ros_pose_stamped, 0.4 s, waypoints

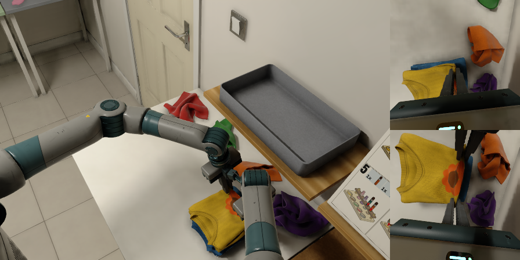R 765 -67 94, 18 8 -98, 98 3 19, 7. L 761 68 95, 19 -10 -98, 98 3 19, 8. Base. Camera 292 -444 1115, 37 58 -73, 84 -54 0
right_pose: {position: {x: 0.7648, y: -0.0665, z: 0.0940}, orientation: {x: 0.689, y: 0.717, z: 0.092, w: 0.040}}
right_gripper: {position: 0.0069}
left_pose: {position: {x: 0.7613, y: 0.0678, z: 0.0950}, orientation: {x: 0.695, y: 0.711, z: 0.032, w: 0.103}}
left_gripper: {position: 0.0078}
base: {forward: 0.0000, left: 0.0000, turn_left: 0.000}

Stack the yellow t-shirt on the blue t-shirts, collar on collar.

right_pose: {position: {x: 0.7747, y: -0.0668, z: 0.0720}, orientation: {x: 0.691, y: 0.715, z: 0.097, w: 0.046}}
right_gripper: {position: 0.0046}
left_pose: {position: {x: 0.7710, y: 0.0686, z: 0.0728}, orientation: {x: 0.695, y: 0.710, z: 0.036, w: 0.108}}
left_gripper: {position: 0.0049}
base: {forward: -0.0001, left: 0.0001, turn_left: 0.000}
